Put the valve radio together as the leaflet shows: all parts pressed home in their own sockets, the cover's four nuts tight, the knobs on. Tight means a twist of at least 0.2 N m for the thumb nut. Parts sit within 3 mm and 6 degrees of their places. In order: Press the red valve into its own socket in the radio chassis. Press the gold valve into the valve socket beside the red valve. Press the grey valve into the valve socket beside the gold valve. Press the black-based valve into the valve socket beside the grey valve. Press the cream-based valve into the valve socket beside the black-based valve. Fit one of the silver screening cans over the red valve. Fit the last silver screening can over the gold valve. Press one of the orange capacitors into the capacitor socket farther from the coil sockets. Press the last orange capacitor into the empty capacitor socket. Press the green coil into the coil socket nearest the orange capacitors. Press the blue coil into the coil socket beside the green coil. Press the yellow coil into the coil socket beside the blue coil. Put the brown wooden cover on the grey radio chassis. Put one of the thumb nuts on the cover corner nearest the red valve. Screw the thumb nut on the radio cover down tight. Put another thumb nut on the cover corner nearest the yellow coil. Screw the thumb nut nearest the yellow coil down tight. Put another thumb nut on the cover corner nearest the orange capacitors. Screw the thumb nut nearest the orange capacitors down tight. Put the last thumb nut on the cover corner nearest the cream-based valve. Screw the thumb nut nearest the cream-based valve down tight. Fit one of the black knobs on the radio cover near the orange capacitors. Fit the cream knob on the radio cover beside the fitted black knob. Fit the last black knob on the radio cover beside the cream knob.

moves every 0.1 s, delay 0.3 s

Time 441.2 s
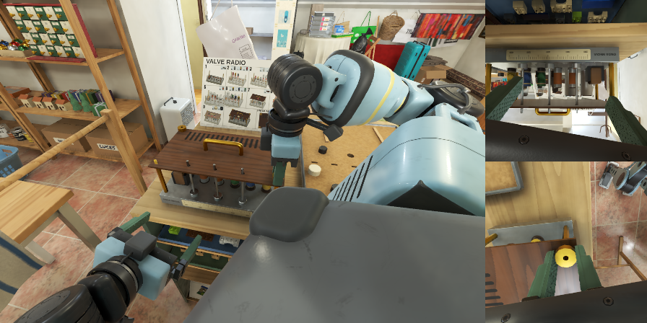C540 R525581332499600501490501400025e600544341 L469593308521545587408480533110e405559204 E445540

hold
R499502500
R498503501
hold
R499502502
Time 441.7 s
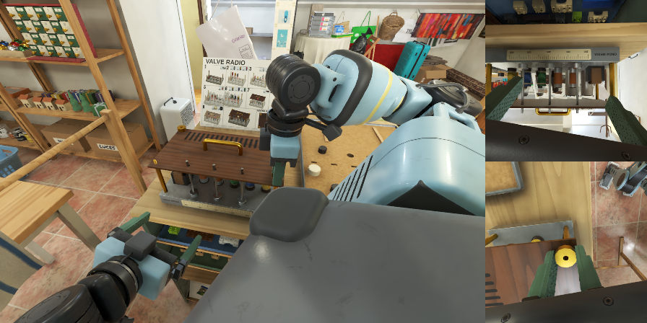C540 R525581332500600501490501400025e599544341 L469593308521545587408480533110e405559204 E445540

hold
R499503502
hold
R500503502
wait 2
R499502501
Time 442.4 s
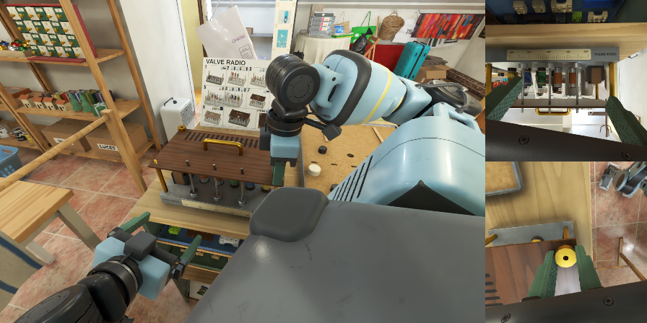C540 R525581332500600500491500400025e599544341 L469593308521545587408480533110e405559205 E445540

R500502502500501500500
R500503502500502500500
hold
R500503501500499500500
R500503501500497500500
R500503502500497500500
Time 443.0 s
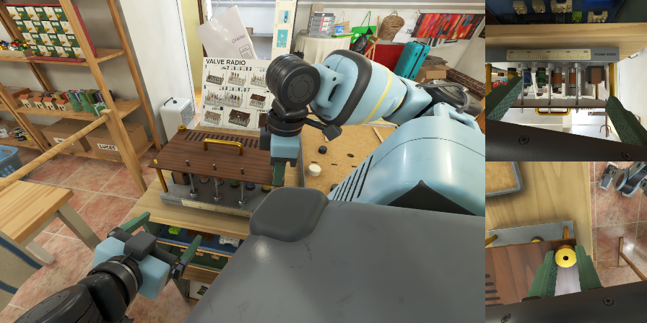C540 R525581332500600500489500401025e599544341 L469593308521545587408480533110e405559205 E445540

R500502502500500500500
R500503501500503500500
R500503502500503500500
R500503502500500500500
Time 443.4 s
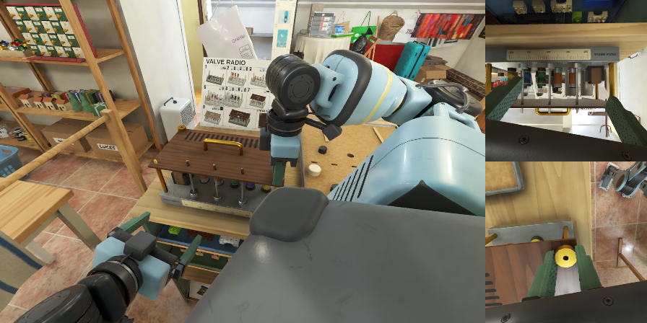C540 R525581332500600500492500400025e599544341 L469593308521545587408480533110e405559205 E445540

R500502502500497500500
R501503502500497500500
R501503502500500500500
R501503502501503500500
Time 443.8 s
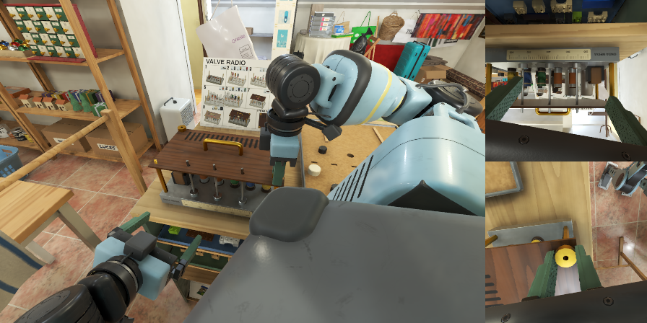C540 R525581332500600500490500401025e599544341 L469593308521545587408480533110e405559205 E445540

R501503502500503500500
R501502502500501500500
R502503501500498500500
R501503501500497500500
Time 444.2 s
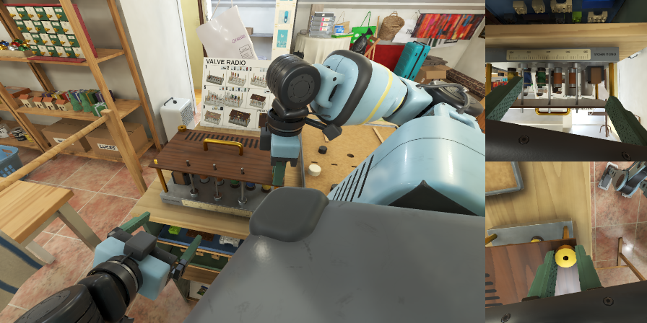C540 R525581332500600500490500400025e600544341 L469593308521545587408480533110e405559205 E445540

hold
R501503500500502499500
R501503500500504499500
R501503501500502499500
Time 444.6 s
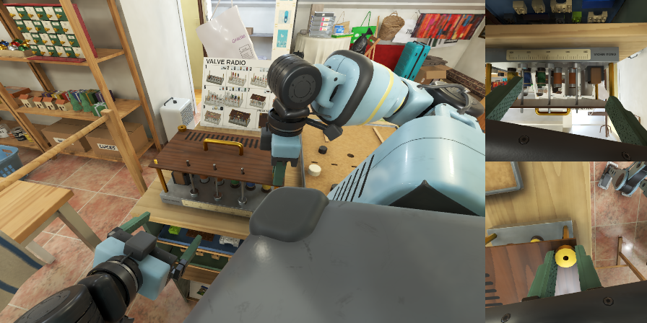C540 R525581332499600500491500400025e600545341 L469593308521545587408480533110e405559205 E445540

R500503500500498500500
R500503500500496500500
R500502501
R500503501500501499500
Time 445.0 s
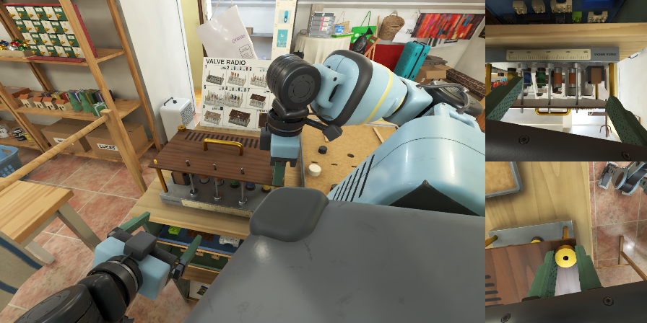C540 R525581332500600500489500401025e600544341 L469593308521545587408480533110e405559204 E445540

R500503501500504500500
R500503502
R500503502500499500500
R501503502500496500500
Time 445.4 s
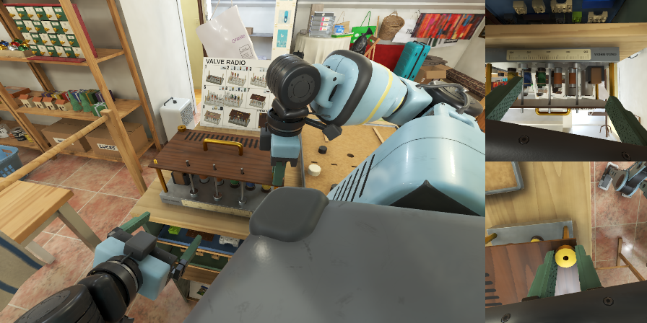C540 R525581332500600500491500400025e599544341 L469593308521545587408480533110e405559204 E445540

hold
R502503502501501499500
R502503502501503499500
R502502501500503500500
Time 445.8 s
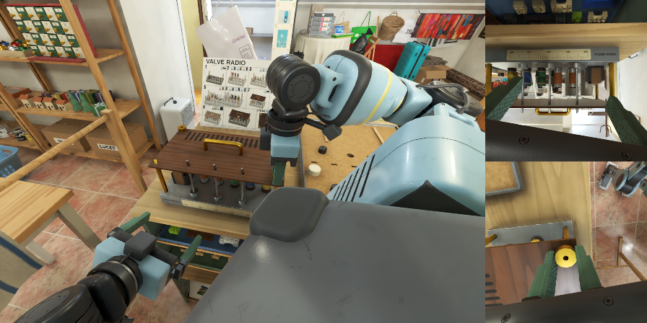C540 R525581332500600500491500400025e600545341 L469593308521545587408480533110e405559205 E445540

R503503501500500500500
R503503500500497499500
R502503500500497499500
R502503499500499499500
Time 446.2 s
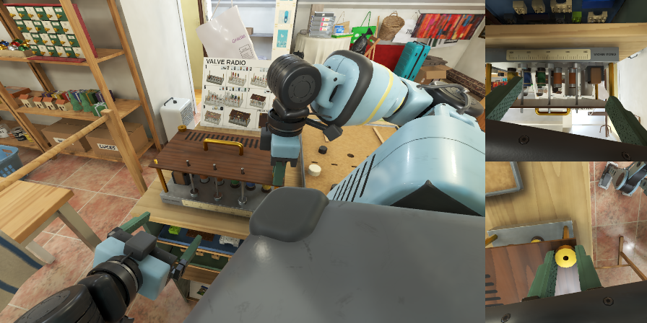C540 R525581332499600500489500401025e600545341 L469593308521545587408480533110e405559205 E445540

R502503499500503499500
R501503499
hold
R500503499500498499500
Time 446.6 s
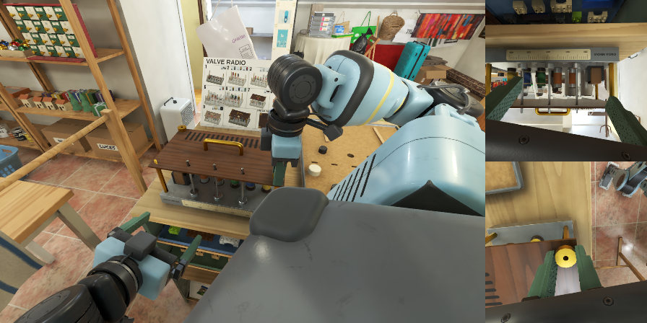C540 R525581332499600501492501400025e600545341 L469593308521545587408480533110e405559204 E445540

R500503499500496499500
R499502499499498500500
R499503500499502500500
R498503500500504500500
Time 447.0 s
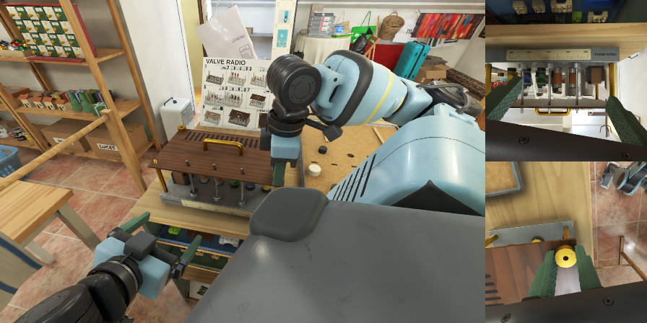C540 R525581332500600501490501401025e599544341 L469593308521545587408480533110e405559204 E445540

R498502501500502500500
R499502501500498500500
R498503502500496500500
hold
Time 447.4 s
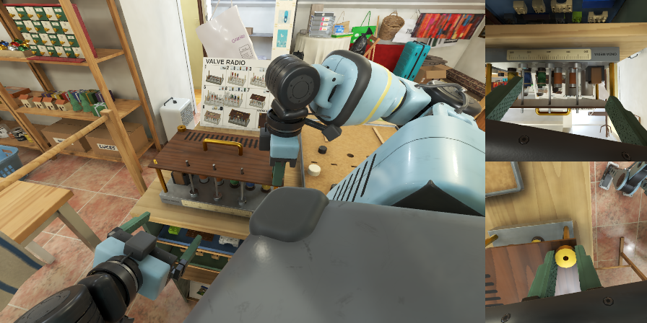C540 R525581332500600501489501401025e599544341 L469593308521545587408480533110e405559204 E445540

R500502503500501501500
R500503503500504501500
hold
R501502504501500500500
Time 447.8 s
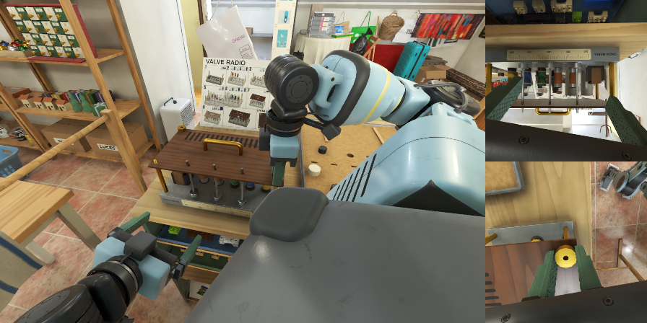C540 R525581332501600500492500400025e599544342 L469593308521545587408480533110e405559205 E445540

R502503503501497500500
R502503503501497500500
R503503503500500500500
R504503503500503500500
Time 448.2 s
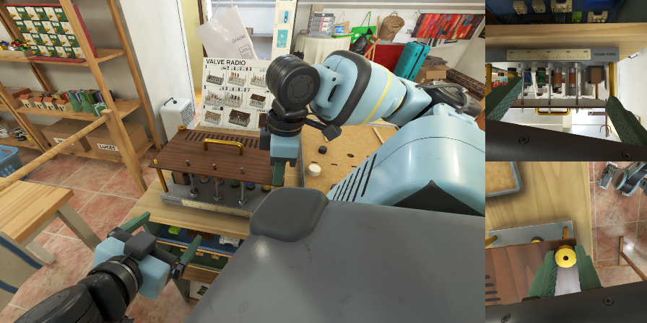C540 R525581333500600500489500401024e599545341 L469593308521545587408480533110e405559205 E445540

R504503502501503499500
R503503501
R502503500
R501503499
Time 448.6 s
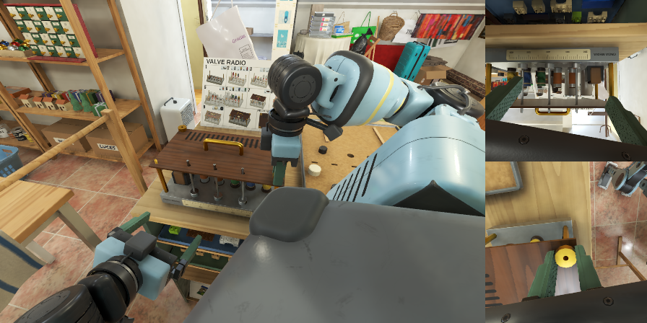C540 R525581332499600500490500401025e601545341 L469593308521545587408480533110e405559205 E445540

R500503498
R499503498
hold
R499503499
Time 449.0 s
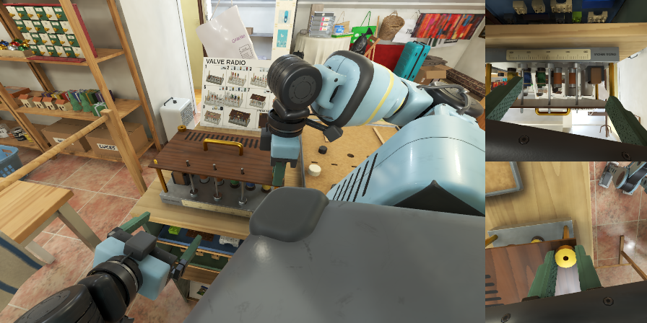C540 R525581332499600501489501401024e600545341 L469593308521545587408480533110e405559204 E445540

R499503499499499500500
R498502498499497500500
R498503497499496500500
R497503498
R496503498499501500500
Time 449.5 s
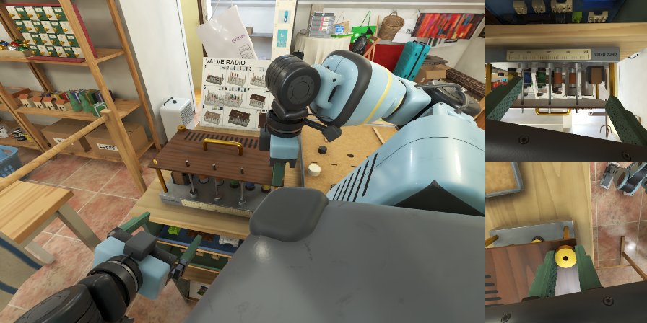C540 R525581332500600501489501401024e599545341 L469593308521545587408480533110e405559204 E445540

R496502498499503500500
R499500500500499500500
hold
hold
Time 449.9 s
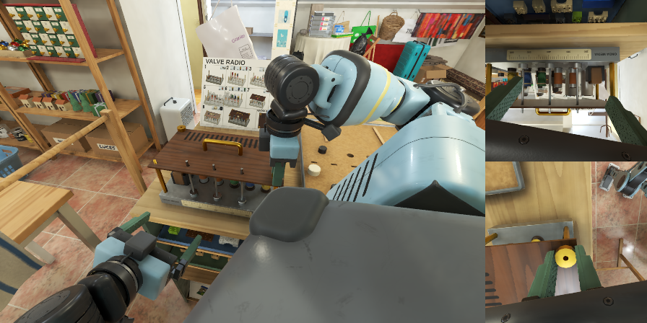C540 R525581332501600501491501400024e598544341 L469593308521545587408480533110e405559204 E445540

hold
hold
R499500500500500500514
R499500500500500500508
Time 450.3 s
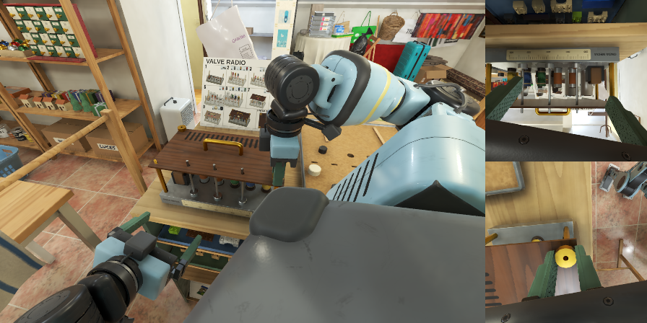C540 R525581332501600501492501400024e599544341 L469593308521545587408480533110e405559204 E445540

R499500500
hold
hold
R500500500500501501500
